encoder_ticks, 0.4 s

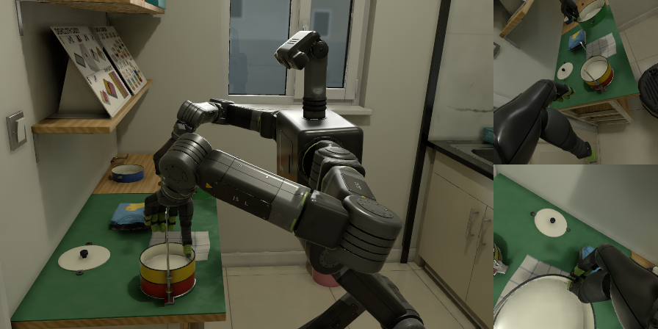R joints 93 56 -80 127 70 -91 82, 414 -191 226, -17 10 -98, 96 -19 -18, 0, tips 16 41 124, 22 52 126, 5 52 125, -12 46 122, -28 49 109. L joints 99 82 -78 107 121 -79 -43, 383 335 295, 0 0 -100, -35 94 0, 96, tips 15 12 123, 21 -106 124, 4 -106 125, -13 -107 122, -28 -104 102. Torso joints 272. Base. Camera 364 1104 700, -14 -94 -31, -99 14 3
3102,2681,1142,3489,2843,1011,2980,0,16,41,124,22,52,126,5,52,125,-12,46,122,-28,49,109,3180,2980,1157,3260,3430,1144,1563,96,15,12,123,21,-106,124,4,-106,125,-13,-107,122,-28,-104,102,272,0,0,2048

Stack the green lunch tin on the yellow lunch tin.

3118,2504,1137,3490,2851,932,3141,0,21,82,98,18,25,112,5,40,119,-12,44,120,-27,49,109,3173,2981,1153,3261,3429,1151,1558,96,15,12,123,21,-106,124,4,-106,125,-13,-107,122,-28,-104,102,275,0,0,2048
